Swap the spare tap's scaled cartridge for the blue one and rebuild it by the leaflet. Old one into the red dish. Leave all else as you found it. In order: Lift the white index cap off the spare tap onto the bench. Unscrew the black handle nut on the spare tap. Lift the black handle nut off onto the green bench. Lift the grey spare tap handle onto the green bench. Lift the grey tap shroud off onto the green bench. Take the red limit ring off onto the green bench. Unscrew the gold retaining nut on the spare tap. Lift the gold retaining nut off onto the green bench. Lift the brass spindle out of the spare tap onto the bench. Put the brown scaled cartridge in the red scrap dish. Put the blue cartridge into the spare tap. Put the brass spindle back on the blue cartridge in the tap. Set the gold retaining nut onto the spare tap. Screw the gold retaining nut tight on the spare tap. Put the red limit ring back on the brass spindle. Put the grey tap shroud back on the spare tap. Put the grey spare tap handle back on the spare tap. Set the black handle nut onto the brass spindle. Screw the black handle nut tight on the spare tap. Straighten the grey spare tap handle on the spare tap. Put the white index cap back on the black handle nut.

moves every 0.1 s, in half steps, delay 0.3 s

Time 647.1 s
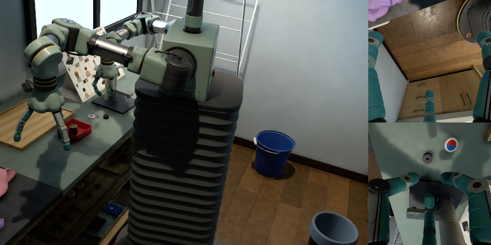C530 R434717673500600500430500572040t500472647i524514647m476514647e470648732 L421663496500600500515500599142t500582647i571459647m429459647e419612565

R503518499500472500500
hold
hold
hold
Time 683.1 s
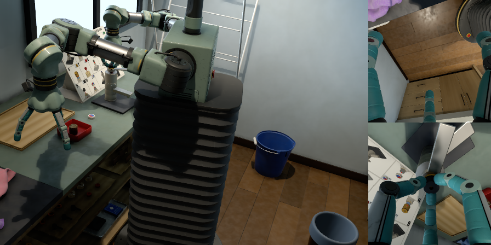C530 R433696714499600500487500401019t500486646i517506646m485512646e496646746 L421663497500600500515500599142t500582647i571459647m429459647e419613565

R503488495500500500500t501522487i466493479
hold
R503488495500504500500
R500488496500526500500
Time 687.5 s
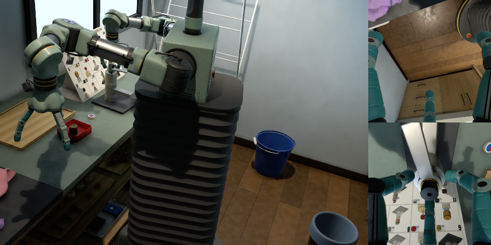C530 R433700713500600500417500444054t500465647i530518647m470517647e495653745 L421663496500600500515500599142t500582647i571459647m429459647e419613565

R503496499500504500500t500505500i495497500m505497500
R503498499500508500500t500505500i495497500m505497500
R503498499500522500500t500505500i495497500m505497500
R503498499500532500500t500501499i497498499m502499499
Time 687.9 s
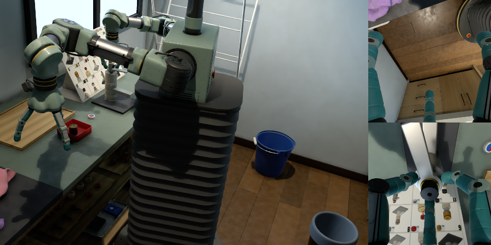C530 R433701713500600500417500444040t500472647i524514647m476514647e495653745 L421663496500600500515500599142t500582647i571459647m429459647e419613565

R501498498500534500500t500506497i490494495m509495495
R501498498499526502500t500514495i483490492m517490492
Rt500515495i483490492m517490492
Rt500511496i486492494m514492494
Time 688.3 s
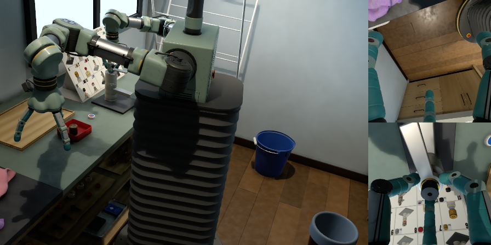C530 R433700713500600500410500456034t500475647i521512647m479512647e495653745 L421663496500600500515500599142t500582647i571459647m429459647e419613565

Ri487493494m513492494
hold
hold
hold
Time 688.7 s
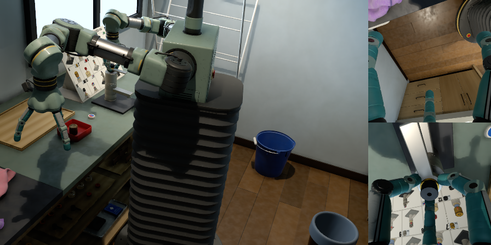C530 R433700713499600500407499464029t500477646i520511646m481511646e495654745 L421663496500600500515500599142t500582647i571459647m429459647e419613565

R501498498500502500500t500506498i492496497m507495497
Rt500501500i499500500m501500500
Rt500499500i501500500m499500500
Rt500498499i501501499m499501499
R504500498500498500500t500498499i502501499m498501499
R504498498t500493500i506503500m493504500
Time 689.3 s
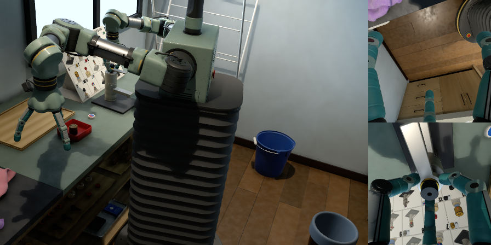C530 R433700713500600500407500464033t500475647i521513647m479512647e495654745 L421663496500600500515500599142t500582647i571459647m429459647e419613565

Rt500491500i508504500m491505500
Rt500494500i506503500m494503500
R501496498i503502500
R501494498
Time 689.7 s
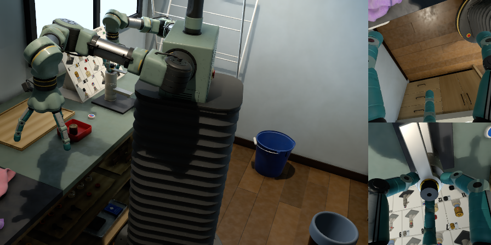C530 R433701713500600500407500464041t500471646i525514646m476514646e495654745 L421663496500600500515500599142t500582647i571459647m429459647e419613565

R501484498
R501470498t500503500i497498500m503498500
R501450498t500503499i495498499m504497499
R500436496500496500500t500502500i498499500m502499500
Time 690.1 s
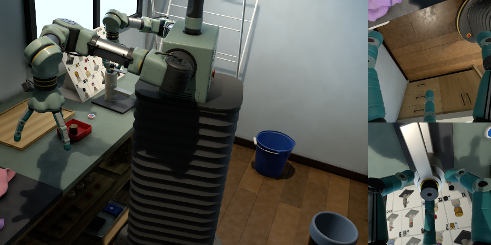C530 R433700713500600500407500464054t500465646i530517646m470517646e495654745 L421663496500600500515500599142t500582647i571459647m429459647e419613565

R499434481500486500500t500504500i495497499m505497499
R491444463500472500500t500509498i488493496m512493496
R481464436500458500500t500502500i497498500m503499500e444474482
R473482415500450500500t500497501i504502502m496503502e430474474
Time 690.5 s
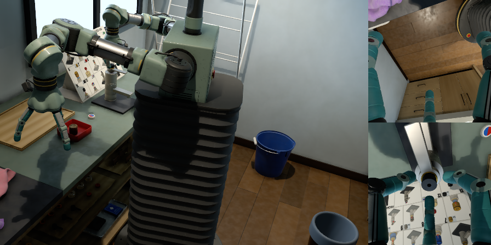C530 R433693713500600500407499463047t500468646i527516646m473515646e494650745 L421663497500600500515500599142t500582647i571459647m429459647e419613565

R467502400500442500500e420488463
R467518393500438500500
R468536394500434500500m498501500
R471550398502430501500i501501500
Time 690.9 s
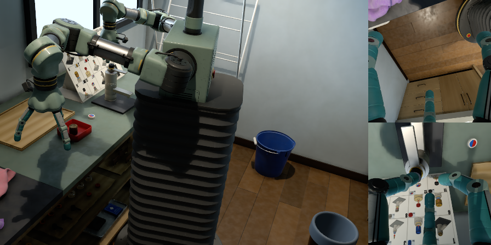C530 R431687706500600500415499447035t500472645i521512645m479512645e486645743 L422662497500600500515500599142t500582647i571459647m429459647e419613565

R475566407500428500500
R476576417500428500500
R479588428499428502500
R482594439499428502500
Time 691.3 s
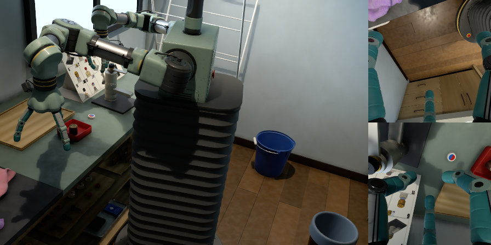C530 R425691688500600500441500420046t500469647i527515647m473516647e473647735 L421663496500600500515500599142t500582647i571459647m429459647e419613565

R487600451499430502500
R489596464500434500500
R493588475499440502500
R496574486499444502500
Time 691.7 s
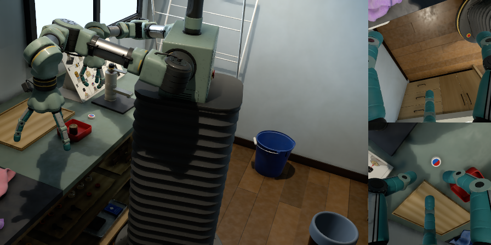C530 R420707673500600500487500401047t500469647i527516647m473516647e465655726 L421663496500600500515500599142t500582647i571459647m429459647e419613565

R500556493499450502500
R501540498500458500500
R503520499502474501500
hold
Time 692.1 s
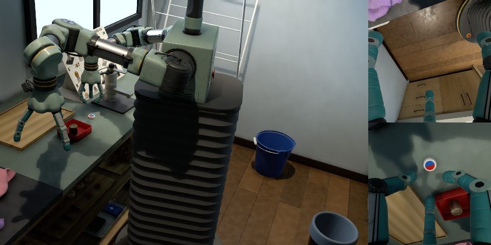C530 R418723667500600500525500403047t500469647i527516647m473516647e463662722 L421663496500600500515500599142t500582647i571459647m429459647e419613565

R503498499
hold
hold
hold
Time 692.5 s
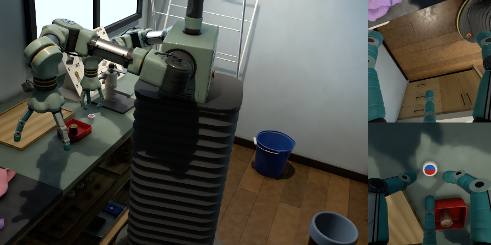C530 R418729667500600500544500410047t500469647i527516647m473516647e462663721 L421663496500600500515500599142t500582647i571459647m429459647e419613565

hold
R502498501
hold
R503498502
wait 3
R503514499
R504532500
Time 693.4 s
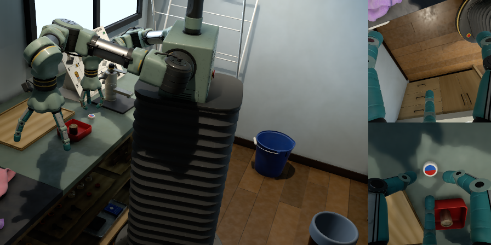C530 R418729667500600501543501410047t500469647i527516647m473516647e463663721 L421663496500600500515500599142t500582647i571459647m429459647e419613565

R506554501
R506564501
R504560500
R503548499t500504500i496497500m503498500
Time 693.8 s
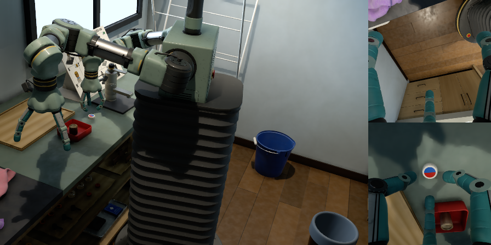C530 R418731667500600500544501410047t500469647i527516647m473516647e463664721 L421663496500600500515500599142t500582647i571459647m429459647e419613565

R503526499t500505500i495497500m504497500
R503510499499502502500t500505500i495497500m504497500
Rt500505500i495497500m504497500
R502500501500500500500t500505500i495498500m504498500
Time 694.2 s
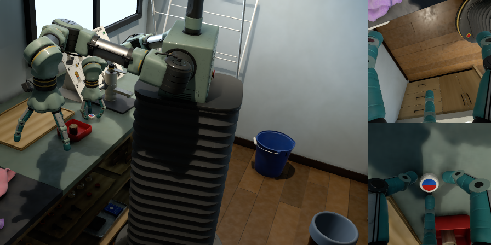C530 R418743668500600500543500410043t500471647i526515647m474515647e465670719 L421663496500600500515500599142t500582647i571459647m429459647e419613565

R499500502500498500500t500505500i495498500m504498500
Rt500505500i495498500m504498500
R502500501t500502499i497499499m502498499
Rt500506497i491495496m508495496
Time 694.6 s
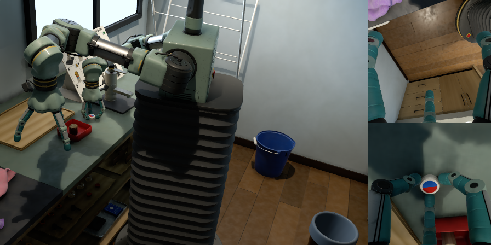C530 R419743668500600500543500410031t500477647i521512647m479512647e465671719 L422663496500600500515500599142t500582647i571459647m429459647e419613565

Rt500510495i486492493m513492493
R502498501t500514494i482490491m518490491
R502484501t500515493i480488489m520489489
R504466500t500515493i479488489m521489489
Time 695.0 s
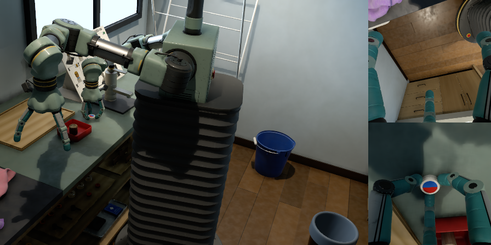C530 R418743668500600500544500410029t500479646i520511647m480512646e465671719 L421663496500600500515500599142t500582647i571459647m429459647e419613565

R503440502
R505420503
R504398509500498500500
R509384517
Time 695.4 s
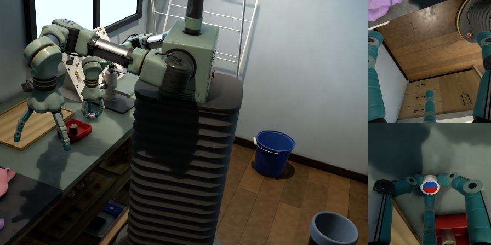C530 R418740668500600500544500410027t500480646i519510646m481511646e465670719 L421663496500600500515500599142t500582647i571459647m429459647e419613565

R512378528
R516376537500498500500
R518380549
R520384562
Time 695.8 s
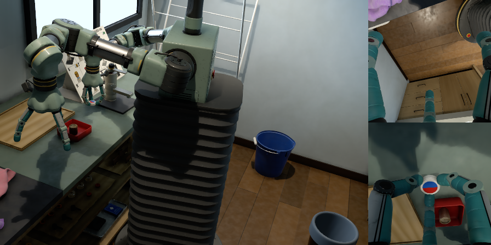C530 R419723670499600500544500410027t500480646i519510646m481511646e464661723 L421663496500600500515500599142t500582647i571459647m429459647e419613565

R524394574501498498500
R528404583
R534418593501496498500
R535432603
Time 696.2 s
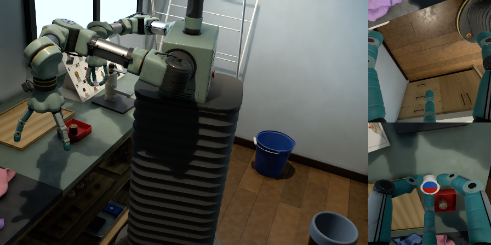C530 R422702679499600500545501411027t500480646i519510646m481511646e468648731 L421663496500600500515500599142t500582647i571459647m429459647e419613565

R537452609
R538474607
R532496592500498500500
R527512573
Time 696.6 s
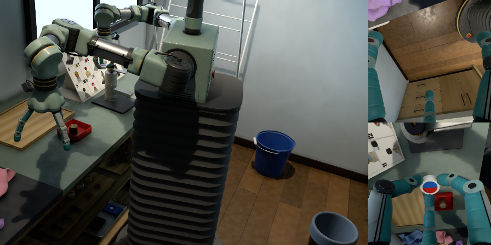C530 R427689696499600500547500412027t500480646i519510646m481511646e479637740 L421663496500600500515500599142t500582647i571459647m429459647e419613565

R517522547
R509524524
R505516507i479490488
R503506499
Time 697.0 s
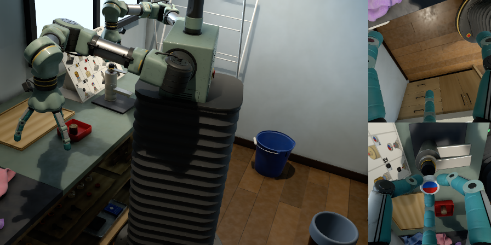C530 R432688711499600500548500412027t500480646i519510646m481511646e493635746 L422663497500600500515500599142t500582647i571459647m429459647e419613565

hold
hold
hold
hold
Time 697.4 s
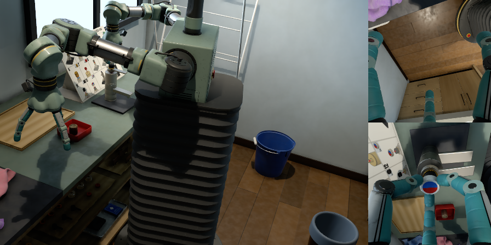C530 R433691714500600500548500412027t500480646i518511646m481511646e496636747 L421663496500600500515500599142t500582647i571459647m429459647e419613565

hold
hold
R500496496
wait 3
R504506498
R504514498m522490489
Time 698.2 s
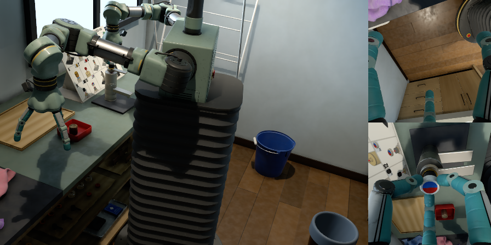C530 R433691714500600500548500412027t500480646i518511646m480511646e495636747 L421663497500600500515500599142t500582647i571459647m429459647e419613565

R503514499
R501506498
hold
hold
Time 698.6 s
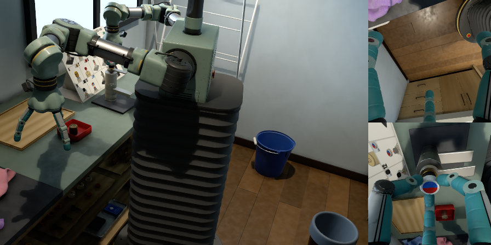C530 R433693714500600500548500412027t500480646i518511646m481511646e495637747 L421663496500600500515500599142t500582647i571459647m429459647e419613565

R500498500
hold
R500496500
hold
R502500501
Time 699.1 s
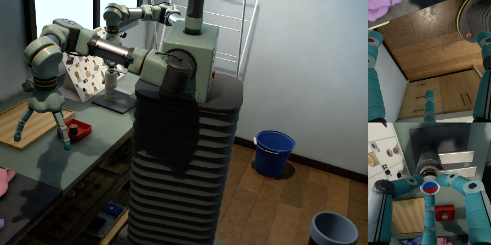C530 R433693714499600500547500412027t500480645i518511646m481511646e495637747 L421663496500600500515500599142t500582647i571459647m429459647e419613565

hold
R503500499
hold
hold
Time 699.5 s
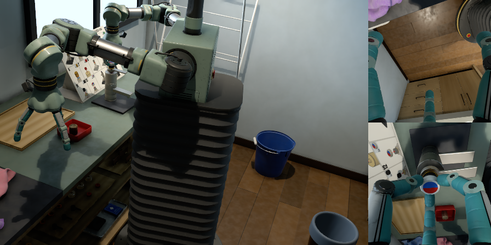C530 R433693714500600500548500412027t500480645i518511646m481512646e495637747 L421663496500600500515500599142t500582647i571459647m429459647e419613565

R501502498t500517492i475487485m526487485
R501508498t500518491i474486484m527487484
R501512498
R502512497m527486484
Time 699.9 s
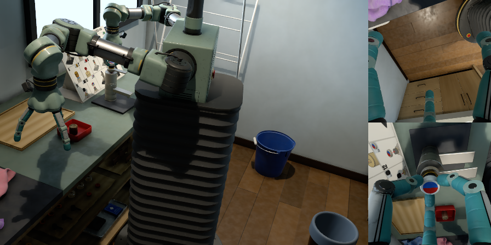C530 R433694714500600500548500412027t500480645i518511646m481512646e495637747 L421663496500600500515500599142t500582647i571459647m429459647e419613565

R504514498
R503516499i474487484
R503516499
hold
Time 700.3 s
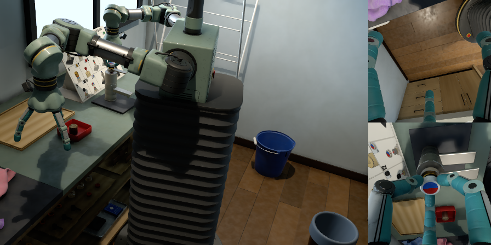C530 R433695714499600500547500412026t500481645i519511646m481512646e495638747 L421663496500600500515500599142t500582647i571459647m429459647e419613565

hold
R503502499
R503494499
R503492499
R501494498
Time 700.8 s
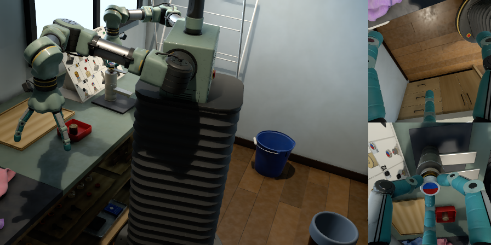C530 R433696714499600500547501412026t500481645i519511645m481511645e496638747 L422663496500600500515500599142t500582647i571459647m429459647e419613565

hold
hold
hold
hold
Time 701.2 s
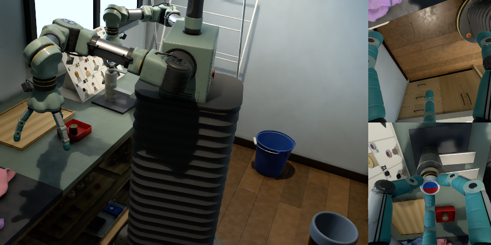C530 R433695714500600500548500412026t500481645i519511645m481512646e495638747 L421663497500600500515500599142t500582647i571459647m429459647e419613565

hold
R503498499t500509496i486493493m514493493
Rt500499500i499500500m501500500
Rt500499500i501501500m499501500
R501500498t500498500i502501500m498501500
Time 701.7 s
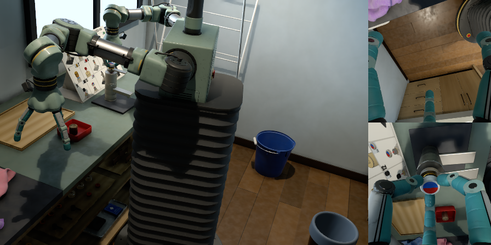C530 R433695714500600500548500412026t500481645i519511645m481512646e495638747 L421663496500600500515500599142t500582647i571459647m429459647e419613565

R501500498t500497500i503501500m497501500
Rt500491500i507504500m493504500
Rt500489500i508505500m492504500
Rm494503500
Rt500496501
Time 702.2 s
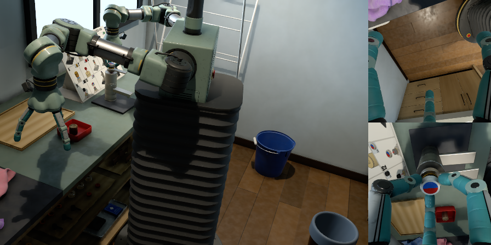C530 R433695714500600500548500412033t500477646i521512646m478513646e495638747 L421663496500600500515500599142t500582647i571459647m429459647e419613565

R504494498i501501501
R504482498
R504468498t500495500i504502500m496502500
R508446498t500487500i511506500m489506500
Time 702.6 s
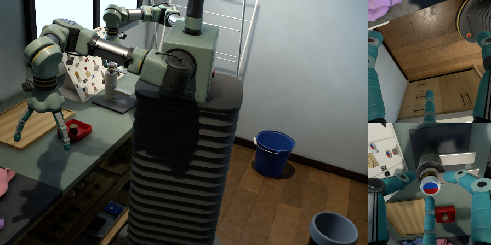C530 R433695714500600500548500412051t500467646i529517646m471517646e495638747 L421663496500600500515500599142t500582647i571459647m429459647e419613565

R520432498t500482500i516509500m484509500
R546422501
R570422503
R595432506
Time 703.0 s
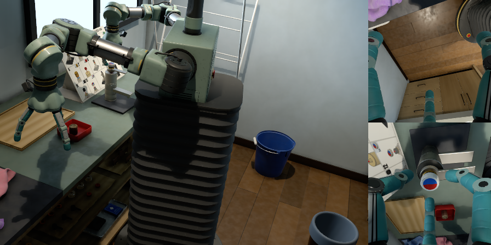C530 R433691714499600500548500412061t500461647i533519647m467519646e496636747 L421663497500600500515500599142t500582647i571459647m429459647e419613565

R607444506
R613462507
R612478506
R601494505
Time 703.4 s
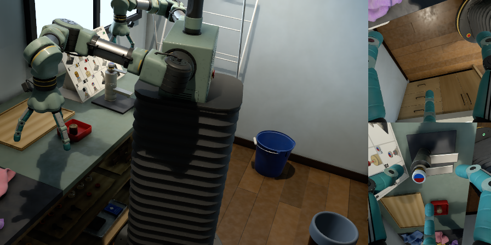C530 R441679715499600500548501412088t500448647i545526647m455526646e504631750 L421663496500600500515500599142t500582647i571459647m429459647e419613565

R584506502
R557518501
R533522498
R515516497
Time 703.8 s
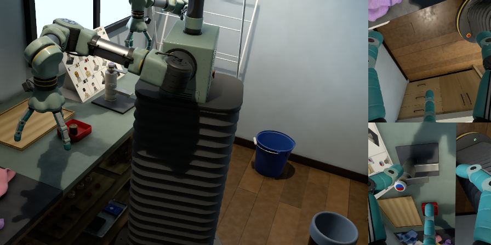C530 R463673716499600500548501412089t500448647i546526647m454526646e522630752 L422663497500600500515500599142t500582647i571459647m429459647e419613565

hold
hold
hold
hold
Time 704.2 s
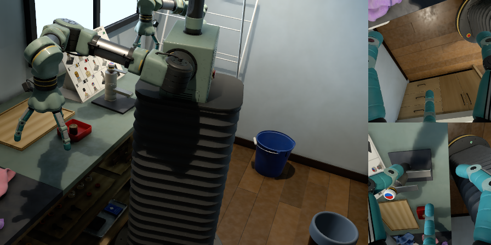C530 R470677717499600500548500412089t500448647i546526647m454526646e530631752 L421663497500600500515500599142t500582647i571459647m429459647e419613565

hold
hold
hold
hold
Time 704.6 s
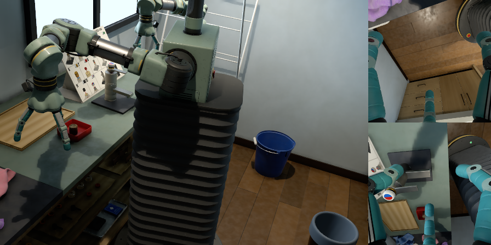C530 R470677717500600500548500412089t500448647i546526647m454526646e531631752 L421663497500600500515500599142t500582647i571459647m429459647e419613565

hold
hold
hold
hold
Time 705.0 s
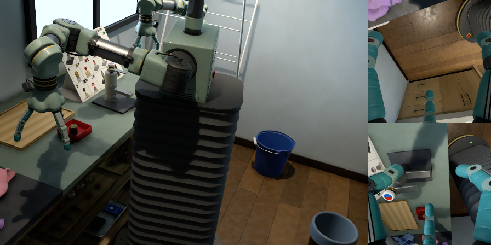C530 R470677717500600500548500412089t500448647i546526647m454526646e531631752 L421663497500600500515500599142t500582647i571459647m429459647e419613565

done
